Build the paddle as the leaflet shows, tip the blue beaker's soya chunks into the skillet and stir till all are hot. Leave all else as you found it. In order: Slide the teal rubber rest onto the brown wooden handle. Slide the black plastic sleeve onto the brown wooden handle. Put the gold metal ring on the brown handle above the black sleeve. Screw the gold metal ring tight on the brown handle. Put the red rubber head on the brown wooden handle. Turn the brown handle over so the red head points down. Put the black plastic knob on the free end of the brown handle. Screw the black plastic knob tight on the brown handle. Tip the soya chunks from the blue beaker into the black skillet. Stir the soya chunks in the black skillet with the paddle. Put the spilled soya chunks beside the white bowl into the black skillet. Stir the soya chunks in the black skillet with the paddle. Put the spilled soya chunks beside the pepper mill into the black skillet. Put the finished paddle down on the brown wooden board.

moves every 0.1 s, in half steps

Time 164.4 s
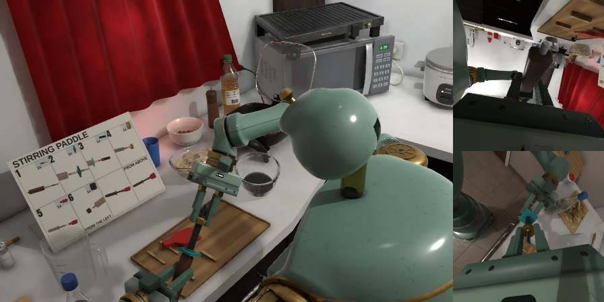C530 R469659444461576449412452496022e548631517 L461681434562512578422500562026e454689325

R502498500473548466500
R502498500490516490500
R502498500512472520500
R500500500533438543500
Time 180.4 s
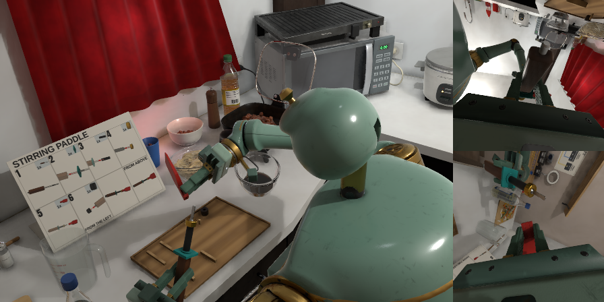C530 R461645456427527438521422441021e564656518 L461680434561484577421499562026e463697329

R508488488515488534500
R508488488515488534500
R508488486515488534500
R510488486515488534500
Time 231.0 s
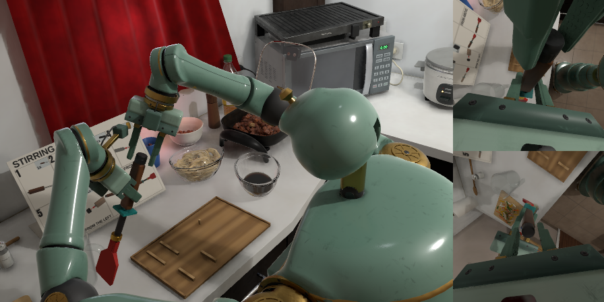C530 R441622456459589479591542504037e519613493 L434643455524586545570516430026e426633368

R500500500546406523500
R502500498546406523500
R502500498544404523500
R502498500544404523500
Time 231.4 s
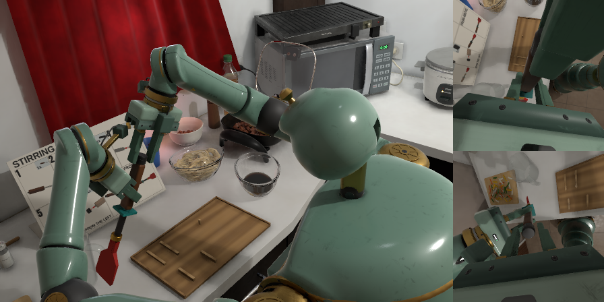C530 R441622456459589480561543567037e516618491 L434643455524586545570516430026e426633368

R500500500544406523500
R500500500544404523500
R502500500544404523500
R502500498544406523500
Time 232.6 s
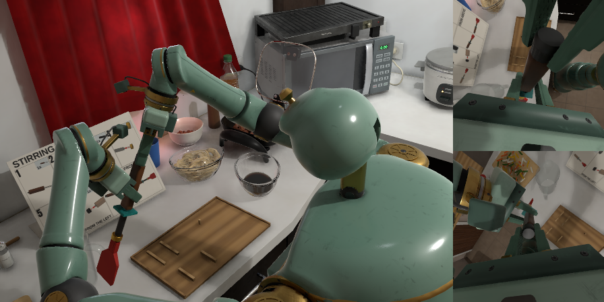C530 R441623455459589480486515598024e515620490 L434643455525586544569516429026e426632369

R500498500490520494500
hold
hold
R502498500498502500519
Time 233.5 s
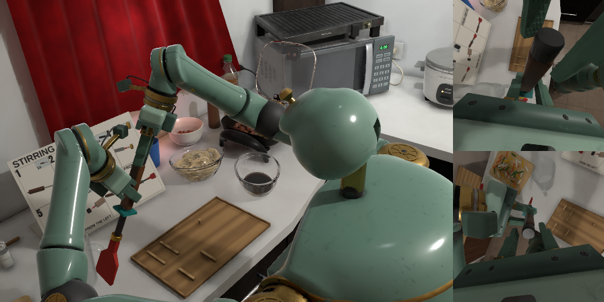C530 R441622456459589480502523597043e515619490 L434643455524586545570517431026e426633368

R504494500
R516472506
R532452517500504502504 L502496498502500500500
R553460539498512504500 L506488496510500504500
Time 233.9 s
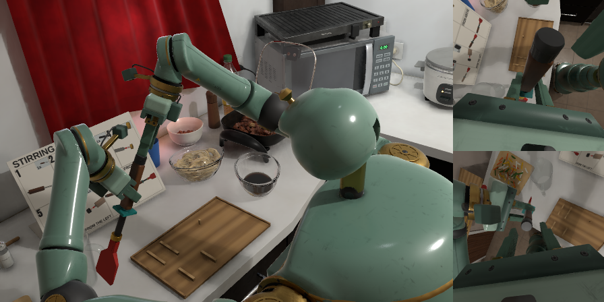C530 R445616458458589481504523597047e518616492 L434643455524585546570518431026e426633368

R569484561496520504506 L508482496522498508500
R577504577496526504500 L508476494530496509500
R575516581496528504504 L508472492534496509500
R569520581498528504500 L508470490536496511500
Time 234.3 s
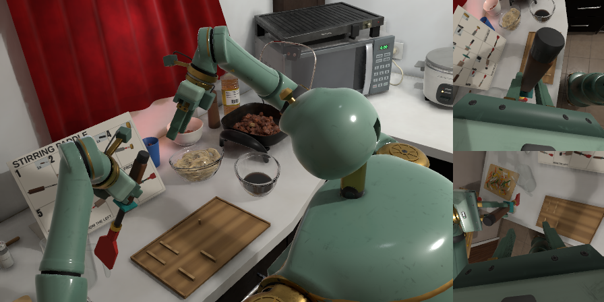C530 R461617475451586487522526594057e533618507 L435638454516574566570538440026e425640361

R563522583500528504505 L508470490538496511500
R562524589500528504500 L508470490536496511500
R562526593502528502504e579532539 L506470492536496511500e508550474
R558526593504528502500 L506470494536496513500
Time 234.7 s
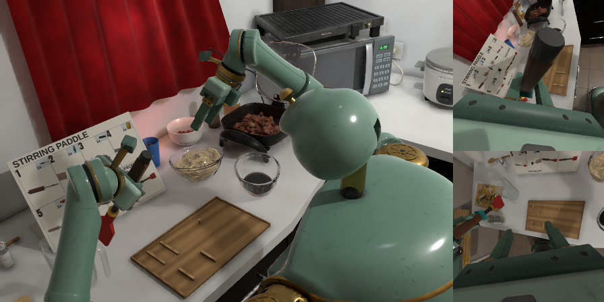C530 R474622494446584499540527588066e551624518 L437631452508554584567559456026e426650354

R554526591504528502505 L504470492536498513500
R554526593506528502500 L502470490536498513500
R556526597508528502504 L502470492536498513500
R556526597510528502500 L500470494536498513500
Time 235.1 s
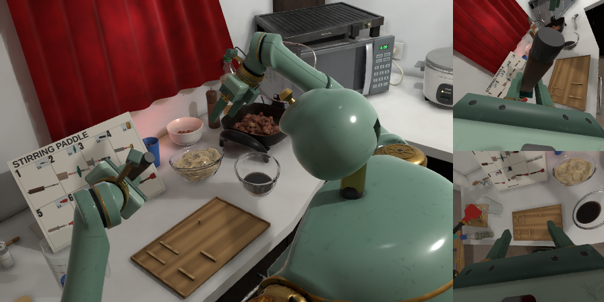C530 R486628515445583514557524579075e567630522 L437625450503529596561575475026e429660349

R556524593510528502504 L498470494536500513500
R556524593512528502500e560530503 L496470494536500513500
R558524595514530500505 L496472494534498513500
R560524593516530500500 L494472494534498513500
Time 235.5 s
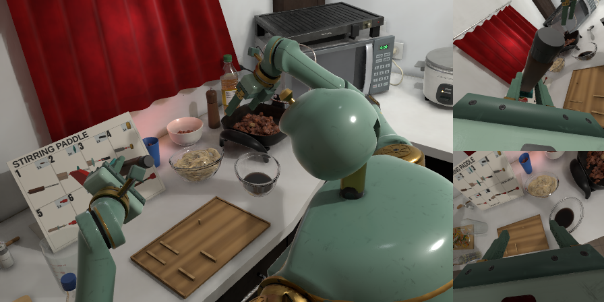C530 R498633535449580532572519567084e581636523 L436619449500503600553585497026e434671347

R562520589518528500505 L492470494536500513500
R568518589520528498500 L490470494536500511500
R574516589524530498505 L490470494538500511500
R576516587526528498500 L490470496538500509500
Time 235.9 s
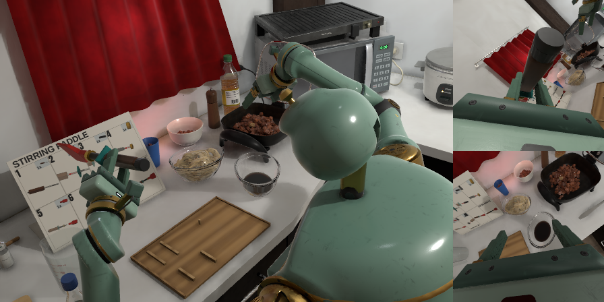C530 R511637553458575551584510554094e594639521 L434613448501479598546587518026e440681350

R575512581524526496500 L488470496538502509500
R565508565520522496500 L488472496536502507500
R549504545518518496500 L486474494536500505500
R526502524 L484474494536500503500
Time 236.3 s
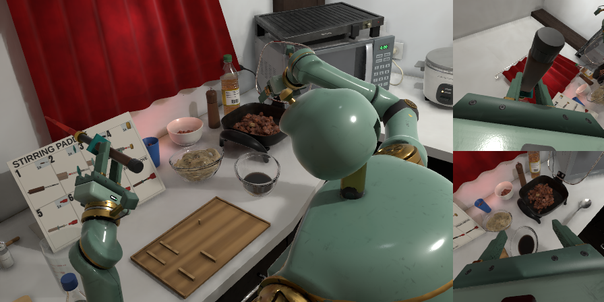C530 R525640567471566569592500539094e604639518 L431607448504450587542580543026e446687355

R510500508504504500506 L480474494538502499500
R502500500 L480474496538502495500
R500500498500500500496 L480474496538500493500
L480474496538502489500
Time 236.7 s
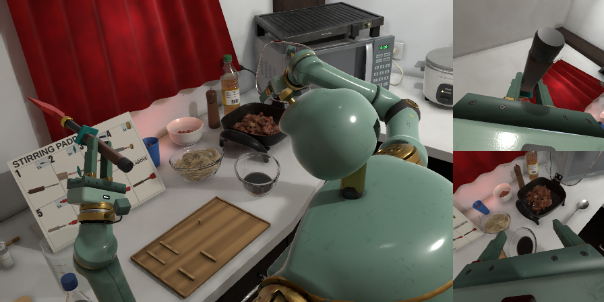C530 R526640568471566570592500539096e605638517 L426601447503428569546563563026e456693369

L478476498536504485500
L478478500532504481500
L480480500526504478500
L480482500522504472500
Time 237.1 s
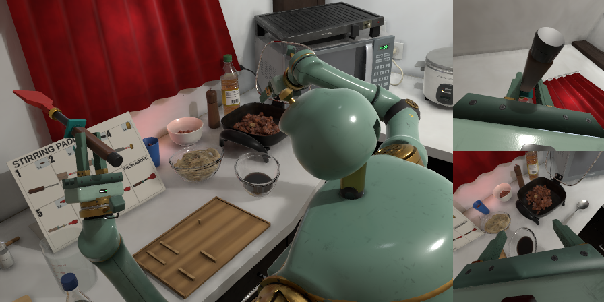C530 R526640568471566570592500539096e605638517 L422597447494416554554543572026e467693386

L480484502517506468500
L480486504511506464500
L482488506503506464500
L486488506499508466500
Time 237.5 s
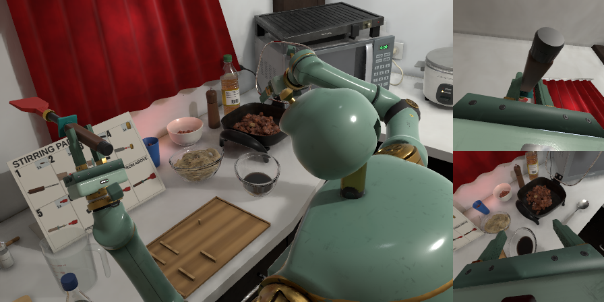C530 R526640568471566570592500539096e605638517 L417594449471418549567519572026e470692389

L492488504497508470500e390480398
L494494502493508470500e376456388
L492500504487510468500
L494502512479510470500
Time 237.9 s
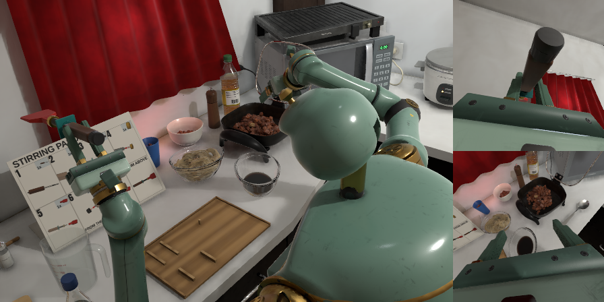C530 R526640568471566570592500539096e605638517 L415594450456430556574507566026e447685370

L498502514478512472500
L500502512476514474500
L502504512474514476500
L504504510472516478500
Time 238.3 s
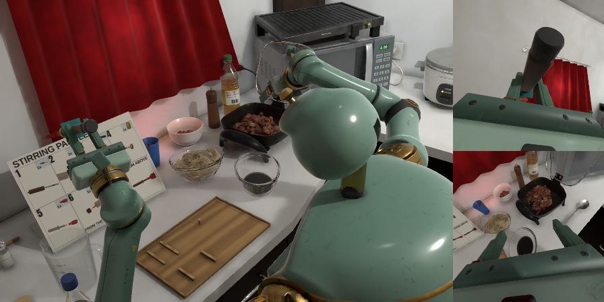C530 R526640568471566570592500539096e605638517 L415595453451452573581504558026e436672361

L508504510472516480500
L510504510470516481500e463428463
L510506508470516483500
L510506506470518485500
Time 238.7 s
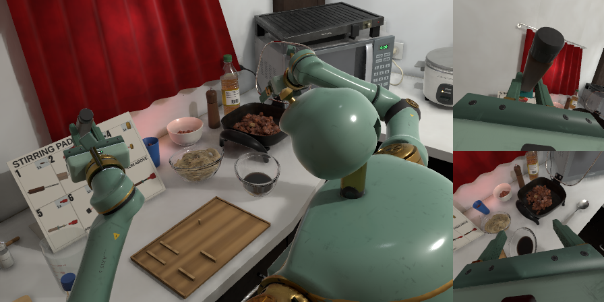C530 R526640568471566570592500539096e605638517 L416597455454474585587505548026e428657354

L510506508470518485500
L512506508468518485500
L514506506468518487500
L512506504470518487500
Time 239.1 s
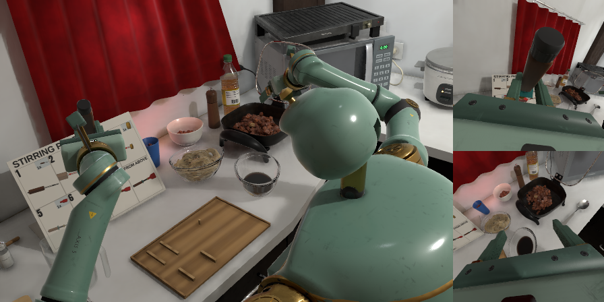C530 R526640568471566570592500539096e605638517 L419599457466503594594505534026e425643349

L512506504470518487500
L514506504470518487500
L516508502470518487500
L514506502472518490500
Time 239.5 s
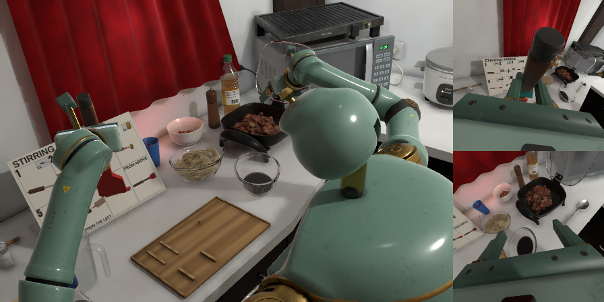C530 R526640568471566570592500539096e605638517 L421601457480528594598501520026e424632349

L510504500478514492500
L508502500486508494500
hold
hold
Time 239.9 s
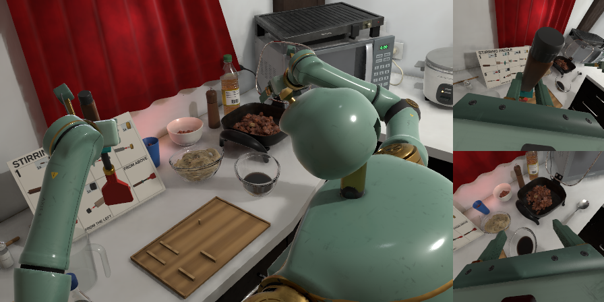C530 R526640568471566570592500539096e605638517 L422602457486537592599500515026e424627351

hold
B500500501
B499498504
B497494508
B495491513
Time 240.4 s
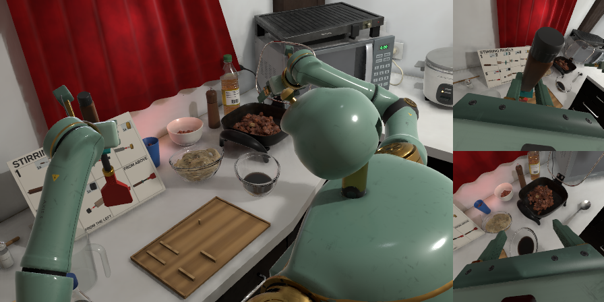C530 R524640568470566569591500540096e605638518 L422602456485537592599500516026e426627350

B494487518
B493483522
B491480527
B489477532
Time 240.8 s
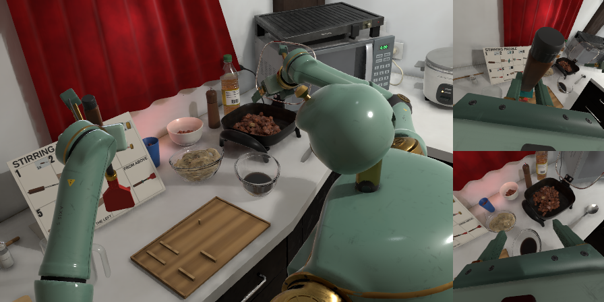C530 R520640570466566567589500546096e603638525 L425602451479537591597500522026e435627346

B488473537
B487470540
B486467544
B485465548
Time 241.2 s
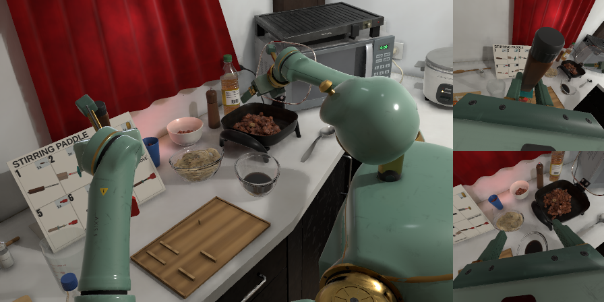C530 R509640572457566562582500558096e598638537 L431602441467537587593500536026e453627339

B484463551
B483461553
B482458556
B482456558
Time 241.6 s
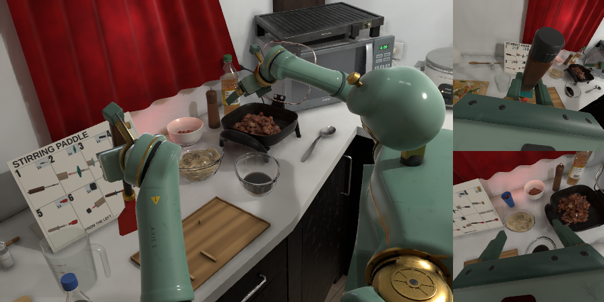C530 R496640572447566554571500570096e590638553 L441602431453537580586500551026e479627333

B482456560
B481455561
B480454562
B481454563
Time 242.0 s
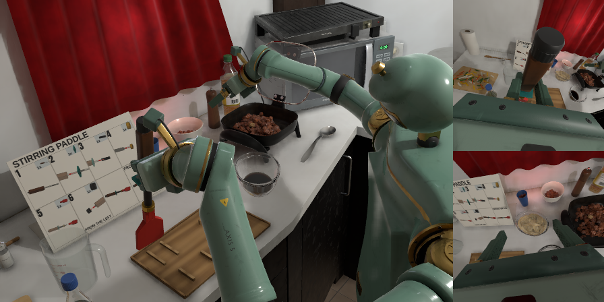C530 R481640570438566543557500582096e577638568 L453602421439537570575500566026e508627332

B481453563
B481453562
B481454561
B481456560
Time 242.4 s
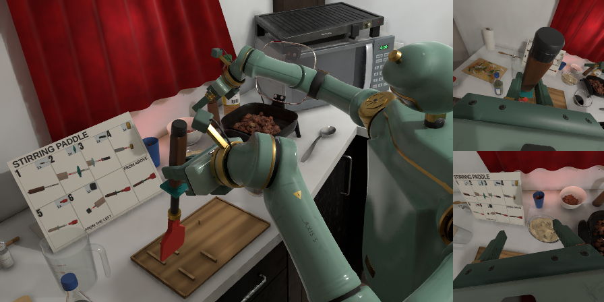C530 R469640566432566532543500590096e562638581 L466602415428537559564500577026e538627337

B482457559
B483458557
B483460554
B483462551
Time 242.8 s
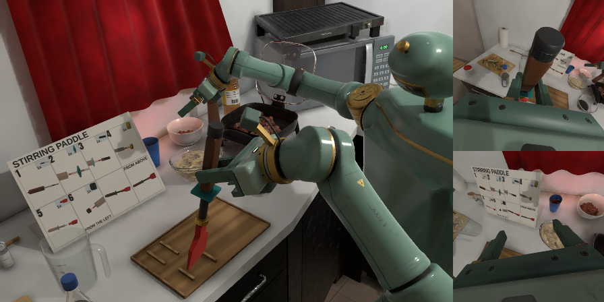C530 R455640559427566519525500597096e545638591 L481602410418537544548500588026e564627346

B484464548
B486467545
B487470542
B488472538
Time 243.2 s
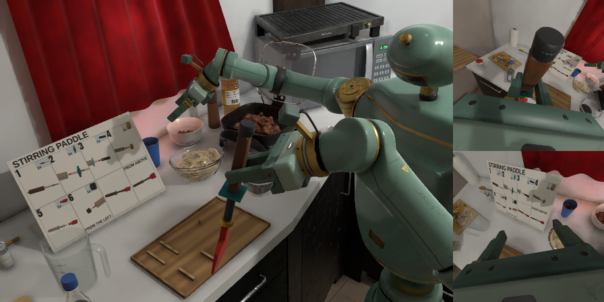C530 R448640553425566510513500599096e532638596 L491602408414537534537500593026e584627356

B489475533
B490479528
B492483524
B494486519
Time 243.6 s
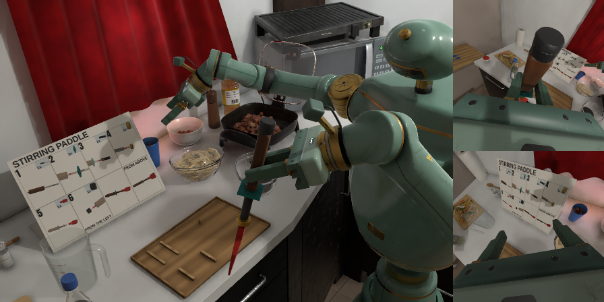C530 R442640548425566503503500600096e522638598 L499601407411537526528500596026e596627364

B495489514
B497493510
hold
hold
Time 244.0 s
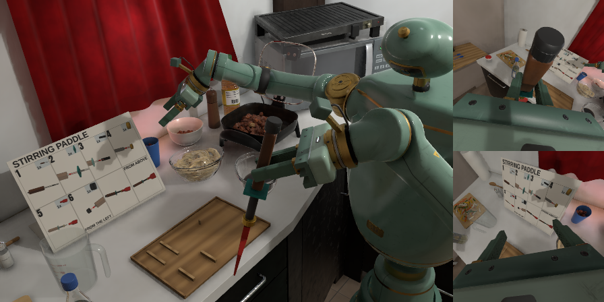C530 R441640546425566501501500600096e519638599 L501602407410537524526500597026e599627367

hold
hold
hold
R502502502 L502502502
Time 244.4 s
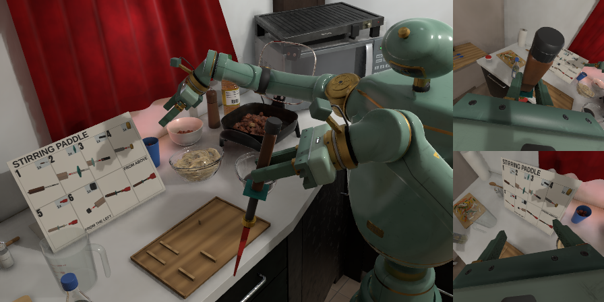C530 R441640546425566501501500600096e519638599 L501602407410537524526500597026e599627367

R500514498e498512500 L500514498e500512498
R500530498e496530498 L498530498e496528496
R498544498e498538502 L498544498e496540492
R498554500e500540506 L498554500500500500500e498548490
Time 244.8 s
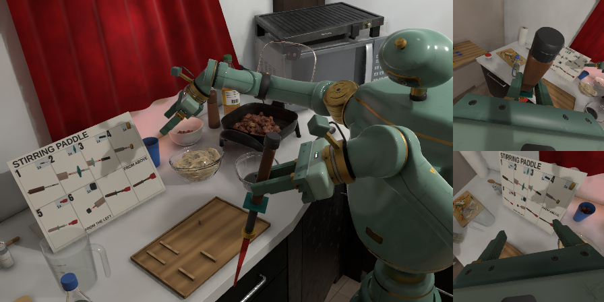C530 R441646546425566501501500600096e519643599 L501608407410537524526500597026e599633366

R500552502500500500500e500542504 L500552500e498548490
R502542500e498540502 L502542500e496542492
R502534500e496534502 L502534500e496536492
R502538502e498536502 L502536500e494538492
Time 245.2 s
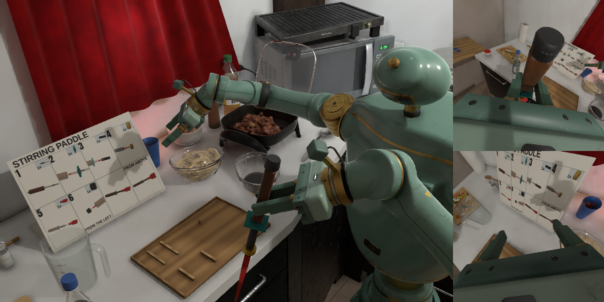C530 R440657546425566501501500600096e519652600 L500618407410537524526500597026e599643364

R502540502e498536504 L504538502e496540492
R502530500e496534502 L504530502e494534492
R504512502e494526498 L504512502e494518494
L504500502
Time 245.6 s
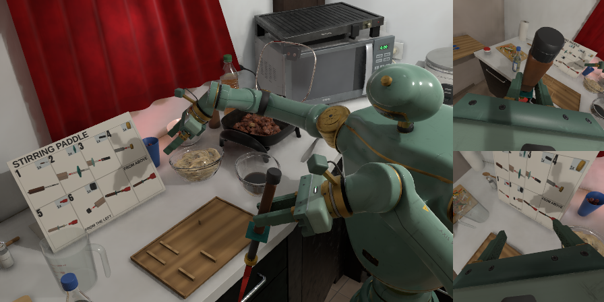C530 R441663546425566501501500600096e518659601 L501625407410537524526500597026e597649362

hold
L504498502
hold
hold
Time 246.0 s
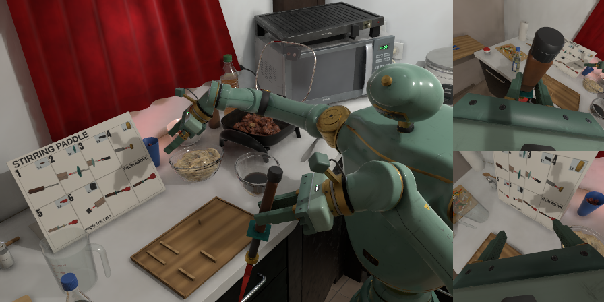C530 R441663546425566501501500600096e518659601 L501624407410537524526500597026e597649362

R496508516500502502500
R489520544500504502500
R481530570500506502500
R478538586500508502500
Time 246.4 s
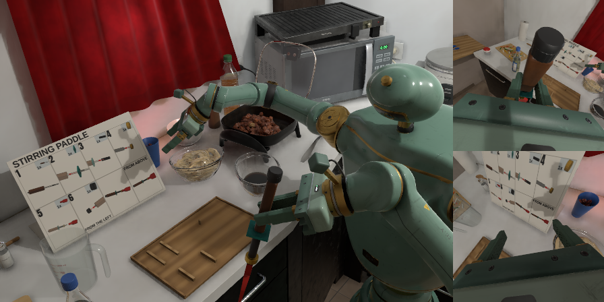C530 R438668557424565504505500600096e525655606 L501624407410537524526500597026e597649362

R476542592500510502500
R474544596500510502500
R472544597500510504500
R472544599500510504500
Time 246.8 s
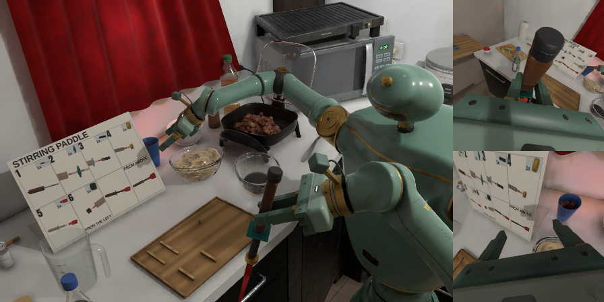C530 R432678577423564510512500599096e535645611 L501624407410537524526500597026e597649362

R474544598500510502500
R474544598500512502500
R474544596500512504500
R474542594500510504500
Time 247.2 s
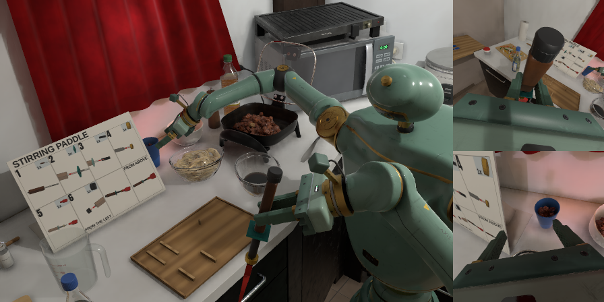C530 R426688598423562515520500598096e537643612 L501624407410537524526500597026e597649362

R477538584502508502500
R483530566502508502500
R491518542
R496508518
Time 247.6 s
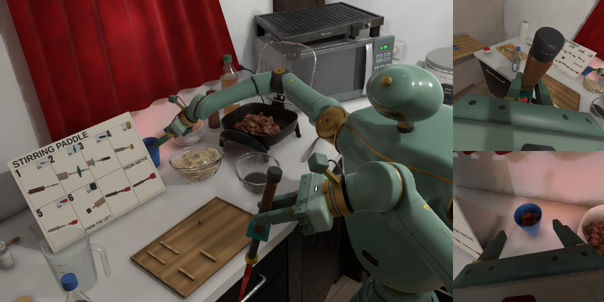C530 R423694611423561519524500597096e536645611 L501624407410537524526500597026e597649362

hold
hold
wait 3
R500498498
hold
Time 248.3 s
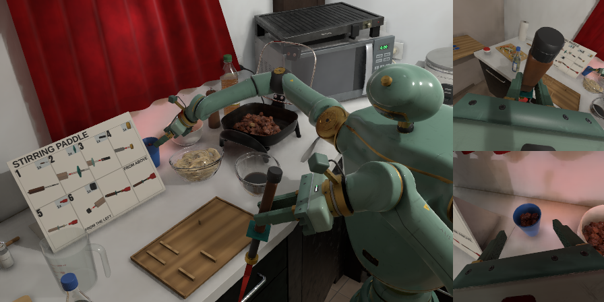C530 R423694611423561519524500597096e536645611 L501624407410537524526500597026e597649362

R500500500
hold
hold
R488518502
R474536506498502500500
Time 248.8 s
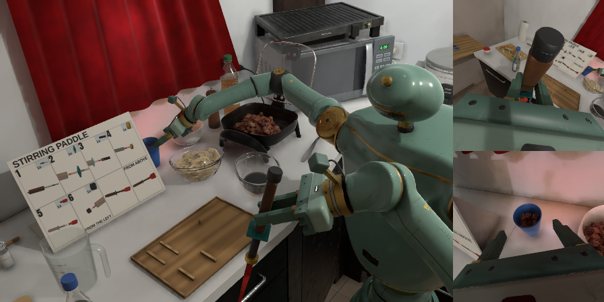C530 R422696611423561519524500597096e534646611 L501624407410537524526500597026e597649362

R466540509
R466532509
R466528511500500500500
R466526511
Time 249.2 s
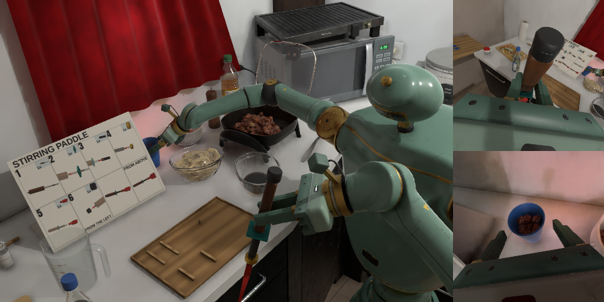C530 R414704612424562519525501597096e528655608 L501624407410537524526500597026e597649362

R466526509
R470522509
R482512506
hold
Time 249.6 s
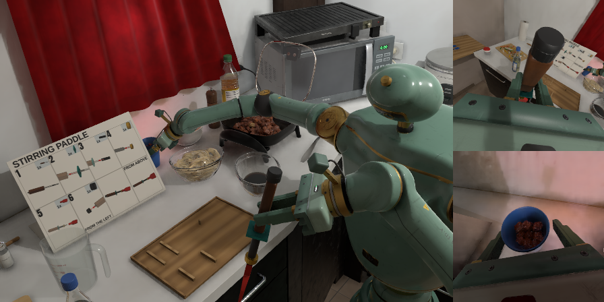C530 R408709614424562519524501597096e522662604 L501625407410537524526500597026e597649362

hold
R502498500500500500460
R500500500500500500460
R500500500500500500460
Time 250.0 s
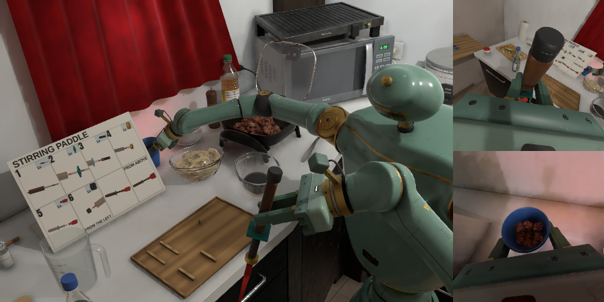C530 R408709614424562519525500597067e522662604 L501624407410537524526500597026e597649362

R500500500500500500490
R500500500500500500490
R500500500500500500490
hold
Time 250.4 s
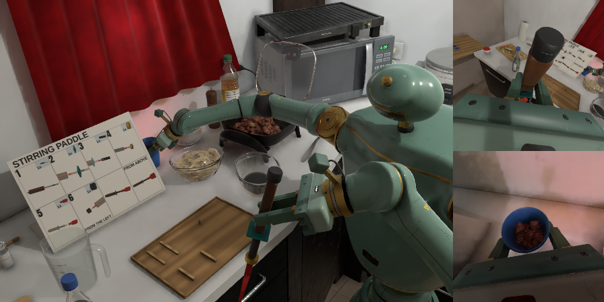C530 R408709614424562519525500597067e522662603 L501624407410537524526500597026e597649362

hold
hold
hold
R504474502500502500500
